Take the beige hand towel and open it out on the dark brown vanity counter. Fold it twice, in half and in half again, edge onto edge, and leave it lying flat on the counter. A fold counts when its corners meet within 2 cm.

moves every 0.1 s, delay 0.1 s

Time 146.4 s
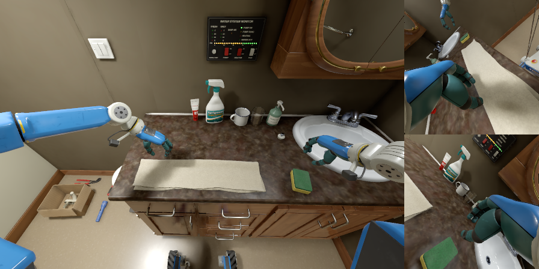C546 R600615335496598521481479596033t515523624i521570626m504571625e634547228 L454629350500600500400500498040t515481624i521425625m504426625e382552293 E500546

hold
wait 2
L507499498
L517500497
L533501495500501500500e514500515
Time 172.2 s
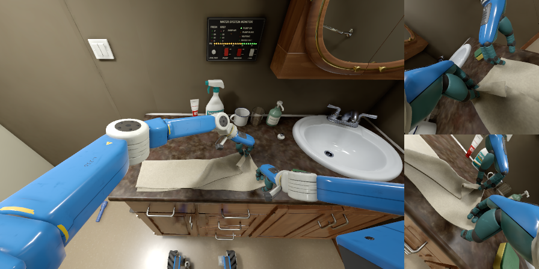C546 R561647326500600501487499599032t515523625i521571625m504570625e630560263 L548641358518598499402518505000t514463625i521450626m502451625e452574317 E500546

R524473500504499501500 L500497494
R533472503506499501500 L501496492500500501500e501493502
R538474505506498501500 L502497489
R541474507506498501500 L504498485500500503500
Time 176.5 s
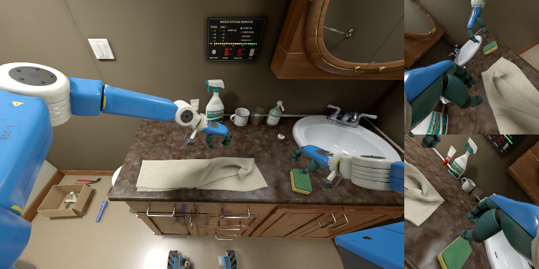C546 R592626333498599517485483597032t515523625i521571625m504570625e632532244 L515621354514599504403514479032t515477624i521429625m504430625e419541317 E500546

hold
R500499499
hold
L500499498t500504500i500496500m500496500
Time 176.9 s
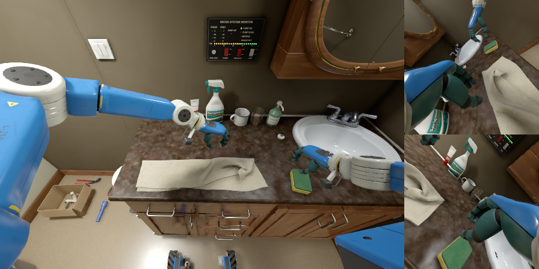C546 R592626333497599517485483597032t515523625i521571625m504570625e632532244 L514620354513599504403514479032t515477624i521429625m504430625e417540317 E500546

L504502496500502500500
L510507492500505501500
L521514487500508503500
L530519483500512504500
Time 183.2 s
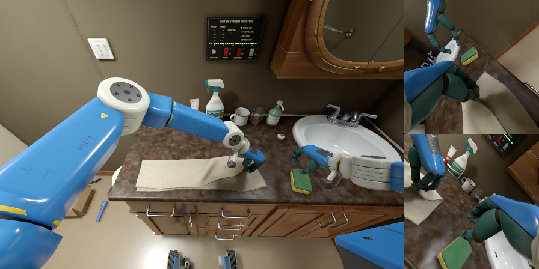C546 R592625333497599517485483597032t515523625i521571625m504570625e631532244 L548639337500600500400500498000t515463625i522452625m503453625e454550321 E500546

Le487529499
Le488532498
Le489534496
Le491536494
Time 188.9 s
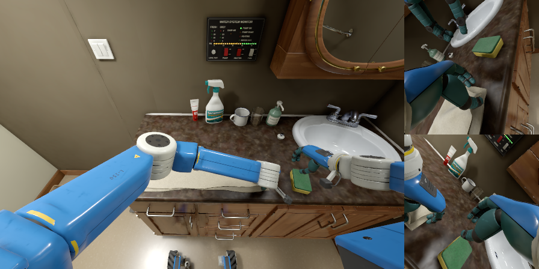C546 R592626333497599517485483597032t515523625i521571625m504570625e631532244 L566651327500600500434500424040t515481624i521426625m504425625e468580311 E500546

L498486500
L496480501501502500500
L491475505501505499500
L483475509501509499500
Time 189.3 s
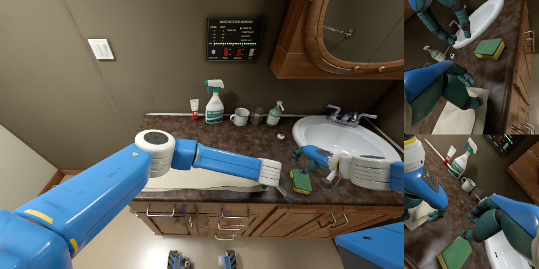C546 R592626333497599517485483597032t515523625i521571625m504570625e631532244 L566647327500600500434500425040t515481624i521426625m504425625e467578312 E500546

L474476512501514498500e467480515
L467477515501517498500
L464478518501519498500
L463478518501520498500
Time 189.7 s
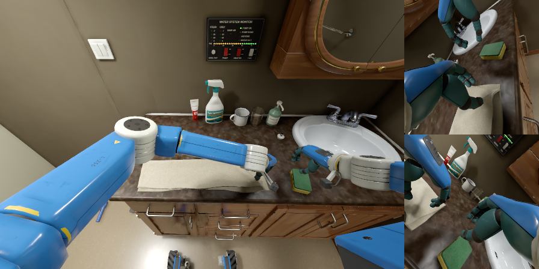C546 R592626333497599517485483597032t515523625i521571625m504570625e631532244 L555637333503600502420503440040t515481624i521426625m504425625e450569319 E500546

L463479518501521498500
L464479518501521498500
L465479518501520498500
L466480517500518498500
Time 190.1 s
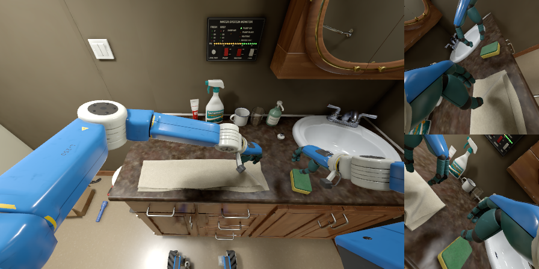C546 R592626333497599517485483597032t515523625i521571625m504570625e632532244 L543630339505600502408506461040t515481624i521426625m504425625e438561321 E500546

L471483514500516498500
L478487511501512499500
L487492505501507499500e493500499
L494495502500503500500e496499499
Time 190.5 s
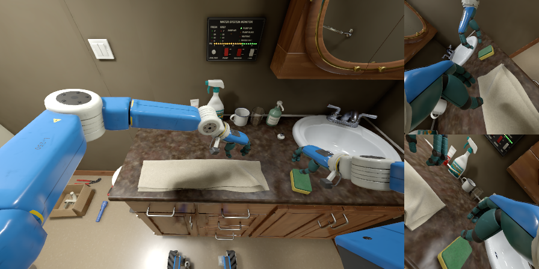C546 R592626333497599517485483597032t515523625i521571625m504570625e632532244 L533624345509600502402509482040t515481624i521426625m504425625e428555320 E500546

Le500498500
hold
hold
R493501502499500500500
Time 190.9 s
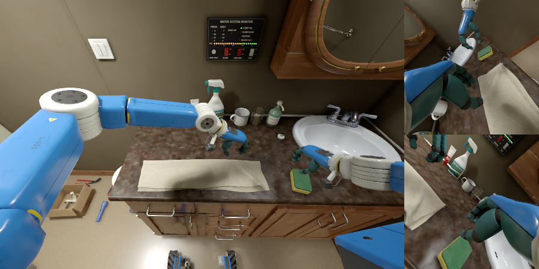C546 R592626333497599517485483597032t515523625i521571625m504570625e632532244 L531623346509600501402509484040t515481624i521426625m504425625e427554320 E500546

R486506506497500500500
R475513513494501499500
R467519518492501498500
R460523521490501498500
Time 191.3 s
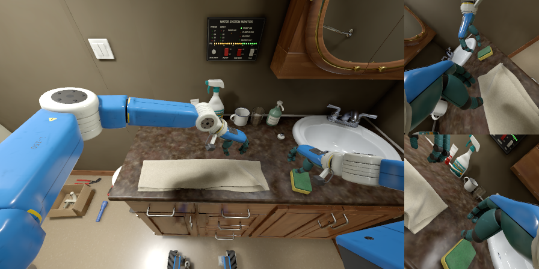C546 R588628335498599513485487598032t515523625i521571625m504570625e632537249 L531623346509600501402509484040t515481624i521426625m504425625e427554320 E500546

R458524522490501498500e491540549
R457524521490501498500
R461523520491501498500
R469523515493501499500
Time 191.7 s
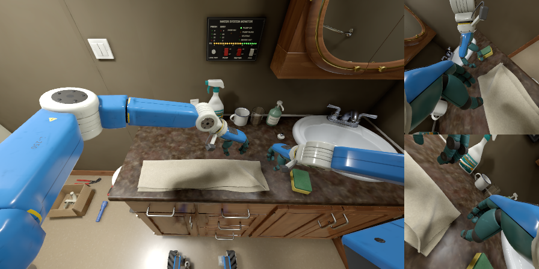C546 R572639343500600499487501599032t515523625i521571625m504570625e629553267 L531623346508600501402509484040t515481624i521426625m504425625e427554320 E500546

R480522510496501500500
R490521504498501500500
R497518500
R499513499
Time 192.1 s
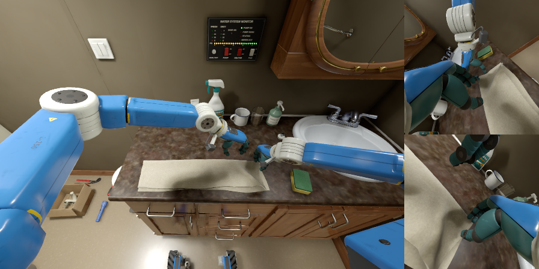C546 R564648348501600491488509599032t515523625i521571625m504570625e624563277 L531623346509600501402509484040t515481624i521426625m504425625e427554320 E500546

R499509498
hold
hold
R499499499
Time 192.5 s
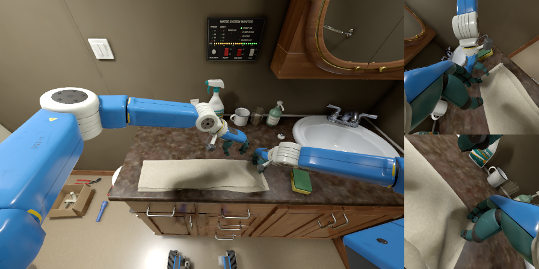C546 R563653348501600491488509599032t515523625i521571625m504570625e623566277 L531623346508600501402509484040t515481624i521426625m504425625e427554320 E500546

Rm500500501
hold
R500499499i500499500
R502499499
R504499499
R506499499
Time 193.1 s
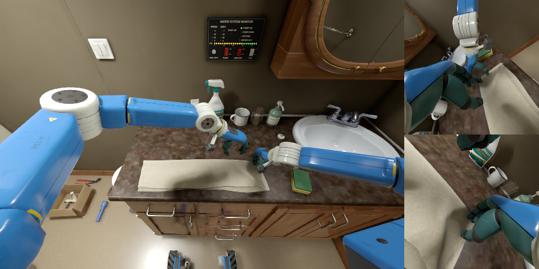C546 R564653348501600491488509599032t515523625i521570625m504570626e623566277 L531623346509600501402509484040t515481624i521426625m504425625e427554320 E500546

R507499499
R506499499
R504496499
R501492499i500501500m500501500
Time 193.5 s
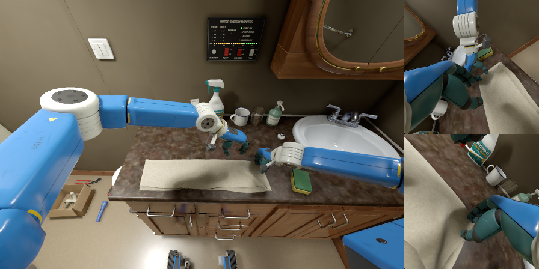C546 R566653348501600491488509599031t515523625i521570625m504570626e624565276 L531623346509600501402509484040t515481624i521426625m504425625e427554320 E500546

R501484499
R504476497501499500500
R511470493504499500500
R521469487507499501500
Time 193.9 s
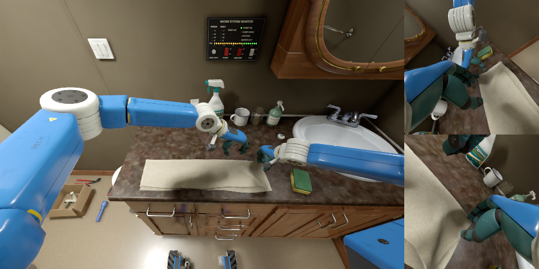C546 R568646347501600492487508599032t515523625i521571625m504571626e625562274 L531623346509600501402509484040t515481624i521426625m504425625e427554320 E500546

R531469482509499501500m500499500
R539470479510499502500
R541471478511499502500
R540473478511499502500
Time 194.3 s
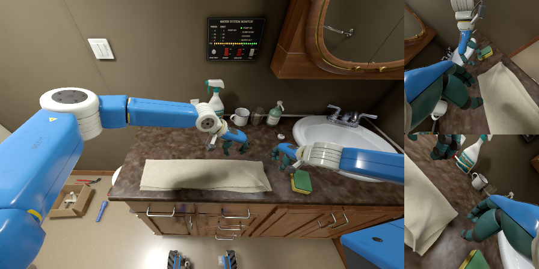C546 R581635341499600505486495599032t515523625i521571625m504570626e631549261 L531623346509600501402509484040t515481624i521426625m504425625e427554320 E500546

R532477482509498501500
R524483486507499501500
R514490492504499500500
R506495496
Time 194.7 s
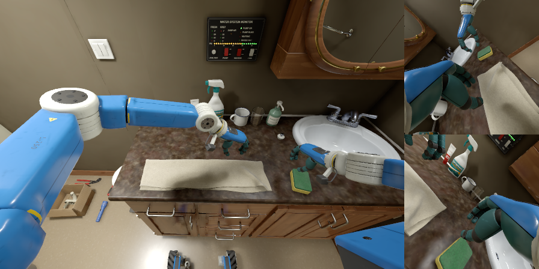C546 R593627335497599517485483597032t515523625i521571625m504570626e632535246 L531623346509600501402509484040t515481624i521426625m504425625e427554320 E500546

hold
hold
hold
L505502498500501500500
L512506497500502501500
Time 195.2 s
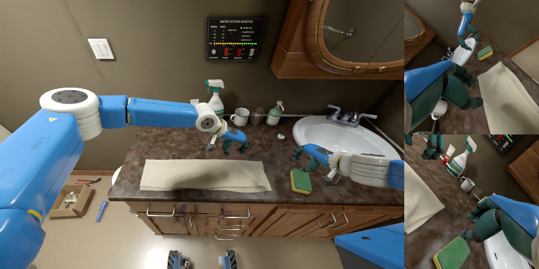C546 R594626335497599517484483597032t515523625i521571625m504570626e632534245 L531623346509600501402509484040t515481624i521426625m504425625e427554320 E500546

L523514494500504503500
L532519493500505504500
L539523492500505505500
L542524492500506505500
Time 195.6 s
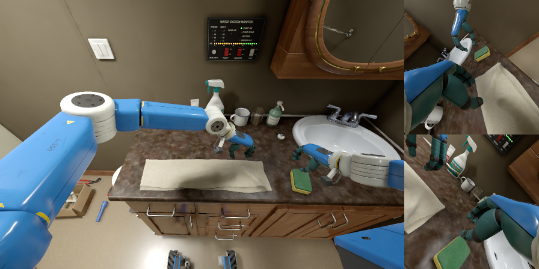C546 R594626335498599517484483597032t515523625i521571625m504570626e632534245 L541629344505600500401505490040t515481624i521426625m504425625e442560321 E500546

L543525492500506506500
L542524492500506505500e558518489
L539524492500505505500
L534523493501505504500
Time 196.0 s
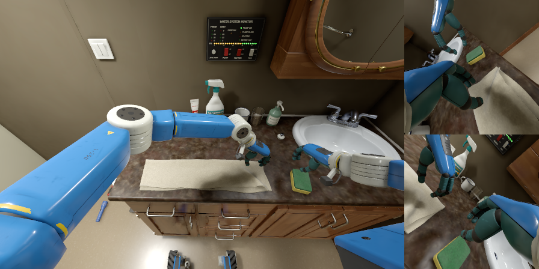C546 R594627335497599517484483597032t515523625i521571625m504570626e632534245 L556638342497600499400497497040t515481624i521426625m504425625e458565318 E500546

L525522494501504503500
L515521496
R498498499 L505519498
L501517499500500500500
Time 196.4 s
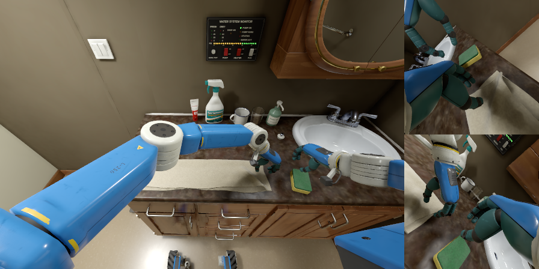C546 R593626335497599517484483597032t515523625i521571625m504570626e631534245 L566648340493600500400493503040t515481624i521426625m504425625e474572312 E500546

L499512499
L499508499
L499503499
hold
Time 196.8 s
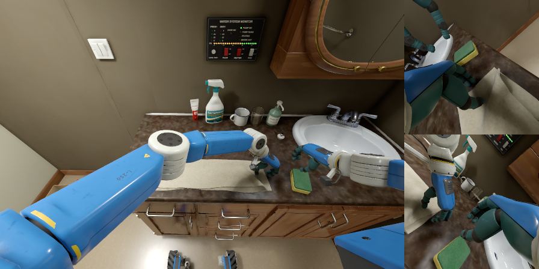C546 R593626335498599517484483597032t515523625i521571625m504570626e632534245 L567654340492600500400492503040t515481624i521426625m504425625e477577309 E500546

hold
L498500499501500501500
L499502499501500504500
L499502499501500506500
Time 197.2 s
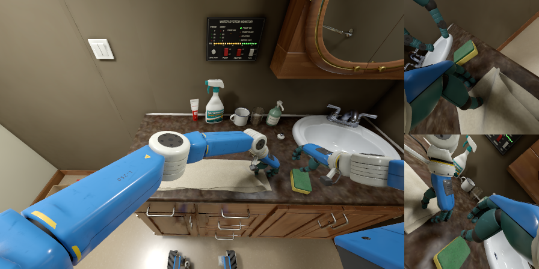C546 R593626335498599517484483597032t515523625i521571625m504570626e632534245 L567654340492600500400492503040t515481624i521426625m504425625e477577309 E500546

L499502499i500500501
L498502499
Li499500501
Lt500499501
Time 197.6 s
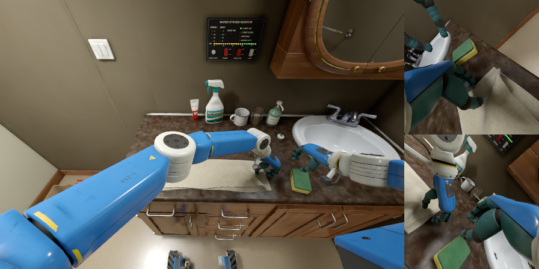C546 R593626335497599517484483597032t515523625i521571625m504570626e632534245 L568654341488599501401488502040t515481624i521427625m504426625e481576308 E500546

Li499499501
Li500498501
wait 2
Lt500492499i500505500m500505500
L496502499500500499500i500506500
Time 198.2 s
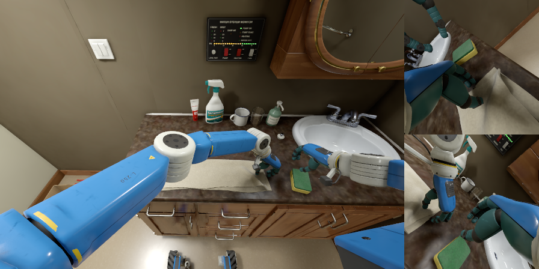C546 R594626335498599517484483597032t515523625i521571625m504570626e632534245 L568654340488599501401488503038t515480625i521427626m504426625e481576308 E500546

L494502499500500498500
L493501500500500498500t500495500i500507500m500505500
L494501499t500496500i500506500m500505500
L494501499t500496500i500506500
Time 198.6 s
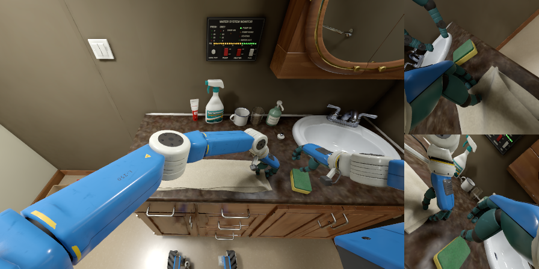C546 R593626335497599517484483597032t515523625i521571625m504570626e632534245 L566654340491600500400491503025t515472624i521433626m504432625e477576309 E500546

L495501499t500496500i500507500m500505500
L495501499t500497500i500507500m500505500
L495501499t500497500i500507499m500505500
L494501499t500496500i500507499m500505500
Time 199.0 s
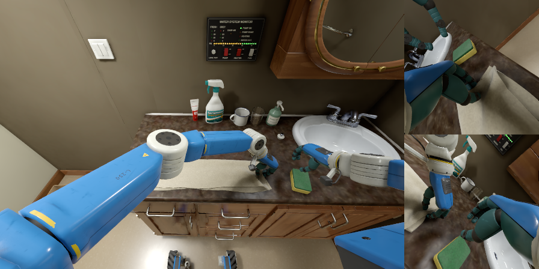C546 R593626335497599517484483597032t515523625i521571625m504570626e632534245 L565654340490600500401490503012t515467624i521442626m504439625e475576310 E500546

L494501499i500507499m500505500
L494501499t500497500m500505500
L494502499t500496500i500506500m500505500
L494502500t500495500m500506500
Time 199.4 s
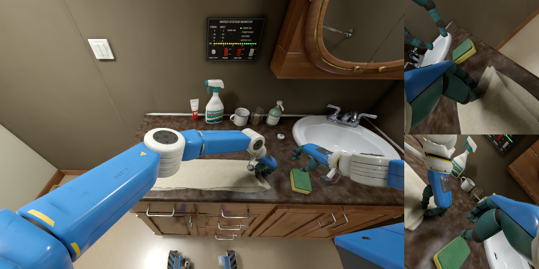C546 R593626335497599517484483597032t515523625i521571625m504570626e632534245 L564654340490600501400490503007t515466625i521446626m504443626e474576311 E500546

L494502500t500499499i500501499m500506499
Lt500499499i500502498m500507499
L496502499i500501499m500507499
Lm500506499
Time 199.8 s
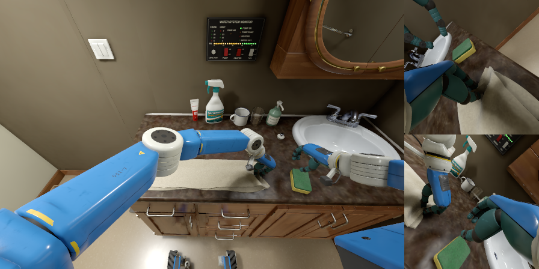C546 R593626335497599517484483597032t515523625i521571625m504570626e632534245 L563654340490600501400490503005t515468625i521448626m504448626e473576311 E500546

Lt501490497i499508497m500503498
Lt503477493i498515494m501506496
Lt504466486i497521490m501509494
Lt505464484i498521489m501509494
hold
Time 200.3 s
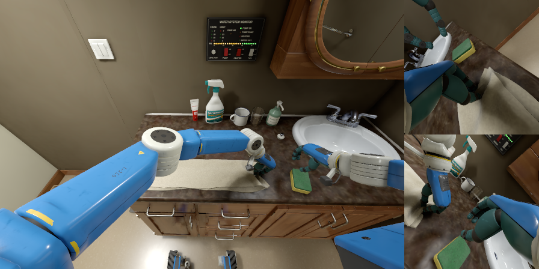C546 R593626335497599517484483597032t515523625i521571625m504570626e632534245 L563654340490600501401490503001t514468625i520452625m504451624e473576311 E500546

Lt505465484
Lm501509496
L499498499t504465484i496522488
L497494499500500499500m500509495
L494489499500500497500
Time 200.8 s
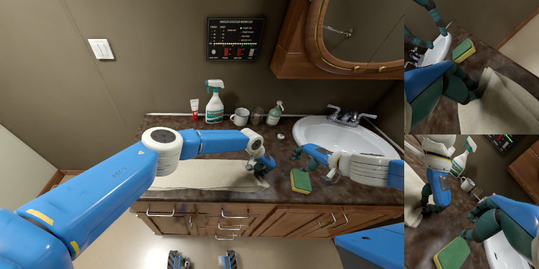C546 R594626335497599517484483597032t515523625i521571625m504570626e632534245 L563654340490600501401490502000t515467625i522452625m507452624e473576311 E500546

L490479499500500495500
L488470499500500494500
L489470499500500494500
L491476499499500495500
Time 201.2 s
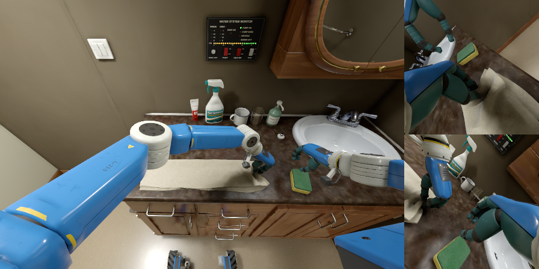C546 R593626335497599517484483597032t515523625i521571625m504570626e631534245 L560647340496600501400495502000t515467625i522452625m506452624e464573315 E500546

L495486499t504465484
hold
hold
Lm499510495
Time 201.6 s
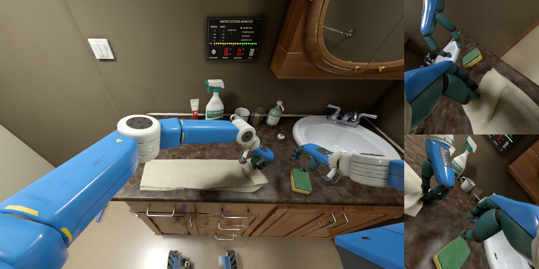C546 R594626335498599517484483597032t515523625i521571625m504570626e632534245 L559641340500600500400500502000t515466625i522452625m506451624e459571317 E500546

hold
hold
Lt505464484
hold
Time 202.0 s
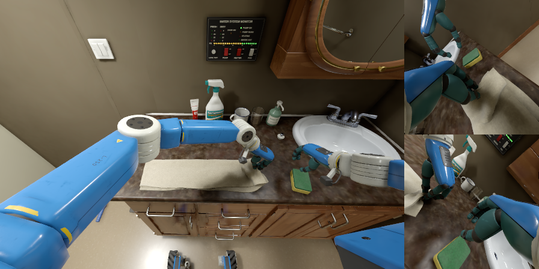C546 R594626335497599517484483597032t515523625i521571625m504570626e632534245 L559641340500600500400500502000t515466624i522452625m503453624e459571317 E500546

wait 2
L497497499m503509495
L492492499
L486485499501500499500e486489506
L477476499e474483508
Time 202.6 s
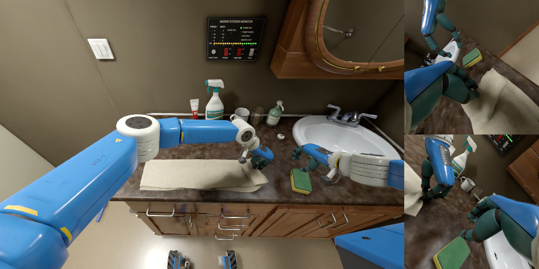C546 R594626335497599517484483597032t515523625i521571625m504570626e632534245 L557640340500600500400500502000t515466625i522451625m502453624e458570317 E500546

L470470499500500498500e466480508
L466466500
L465467499500500498500
L464469499
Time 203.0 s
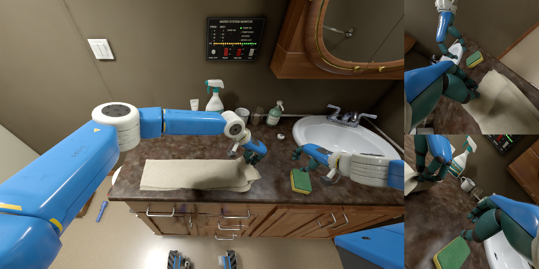C546 R593626335497599517484483597032t515523625i521571625m504570626e632534245 L547630340502600500400502502000t515465625i522451625m502453624e445563320 E500546

L463471500500500499500
L462472500499500499500
L462474500499500498500e462489494
L467479500e469489494
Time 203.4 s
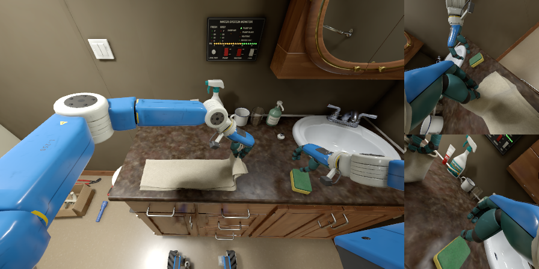C546 R594627335497599517484483597032t515523625i521571625m504570626e632534245 L532618341504600500400504502000t515465625i522451625m502453624e426556319 E500546

L476484499
L487491499500501500500
hold
hold
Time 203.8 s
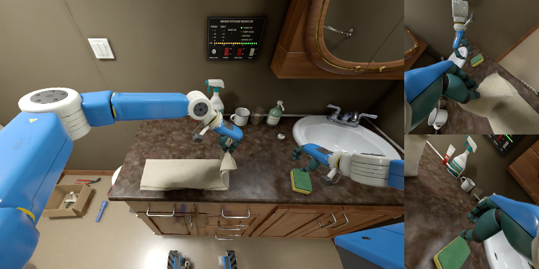C546 R594626335498599517484483597032t515523625i521571625m504570626e632533245 L524612341505600500400505502000t515465625i522451625m502453624e420553318 E500546

hold
hold
hold
hold
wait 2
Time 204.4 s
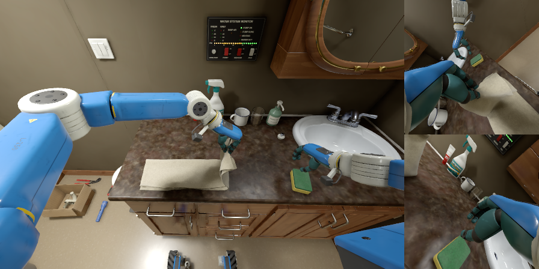C546 R594626335497599517484483597032t515523625i521571625m504570626e632533245 L524612341505600500400505503000t515465625i522451625m502453624e420553318 E500546

L491498499500500499500
L482498499500499498500
L467498500500499496500
L456499500500499495500
L446499500500499495500e453506476
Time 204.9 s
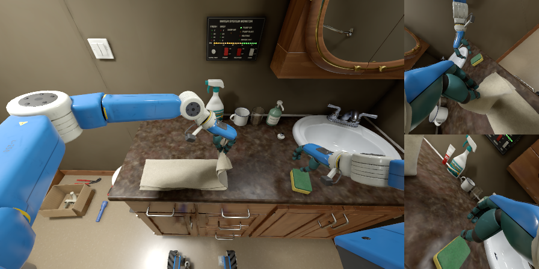C546 R594626335497599517484483597032t515523625i521571625m504570626e632533245 L515612341509600500400509502000t515465625i522451625m502453624e408555314 E500546

L444500500500499495500e455506473
L444504501500499494500e456509469
L446508500499499494500e461513468
L446514500499499494500e464515466
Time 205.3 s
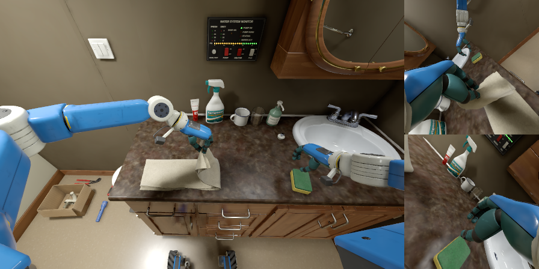C546 R594626335497599517484483597032t515523625i521571625m504570626e632533245 L498613342515599501401515500000t515465625i522451625m502453624e395557305 E500546

L447518500500499494500e469517466
L448520501500499493500e473518466
L448521501500498493500e477517467
L450522500500498493500e481516469
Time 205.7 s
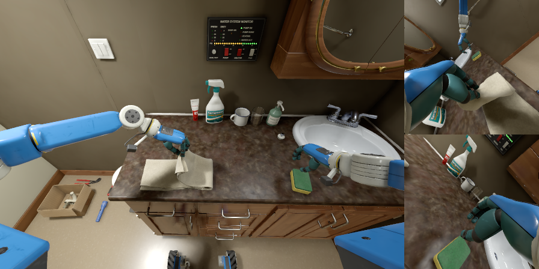C546 R594626335497599517484483597032t515523625i521571625m504570626e632534245 L475621342525597501403525499000t515465625i522451625m502453625e380565288 E500546

L453524500500498494500e485514473
L458525500500498496500e491515480
L462526500500498497500e494515483
L465526500500498497500e496515485
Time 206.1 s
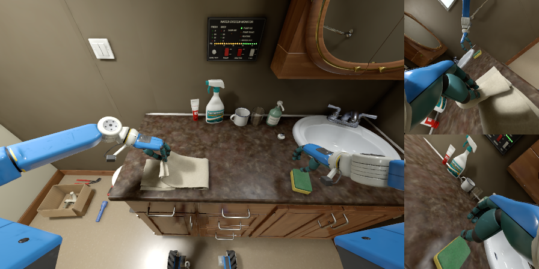C546 R594626335498599517484483597032t515523625i521571625m504570626e633534245 L459629343532595501405532496000t515465625i522451625m502452625e376569280 E500546

L469526500e498514488
L476525500500499499500e501514493
L483522499e502512496
L490516499e503509500
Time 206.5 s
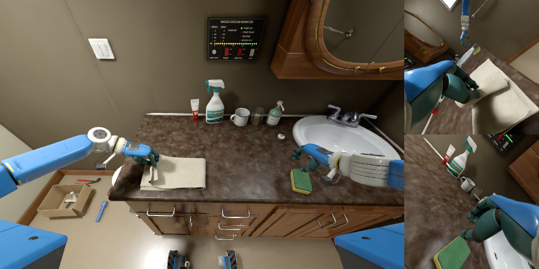C546 R594626335498599517484483597032t515523625i521571625m504570626e633534245 L447640343535594502407535494000t515465625i522451625m502452625e375575275 E500546

L495510499501500500500e502506500
L498505499e502503502
hold
hold
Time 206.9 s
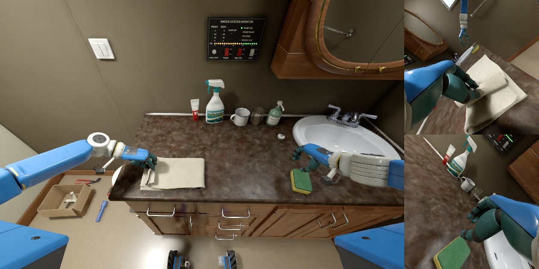C546 R594626335498599517484483597032t515523625i521571625m504570626e633534245 L444645343535593502407536494000t515465625i522451625m502452625e375578275 E500546

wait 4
L500499499
hold
hold
L498499499
L496498499
L495498499
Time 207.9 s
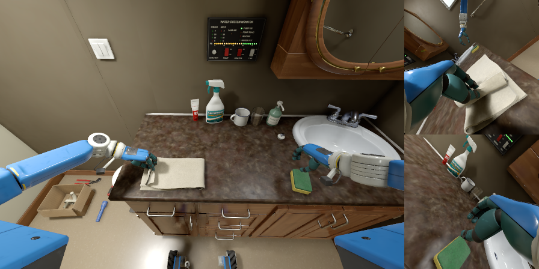C546 R594626335498599517484483597032t515523625i521571625m504570626e632534245 L444646343535594503407535494000t515465625i522451625m502452625e375578275 E500546

L495498499
L496499499
L498499499
hold
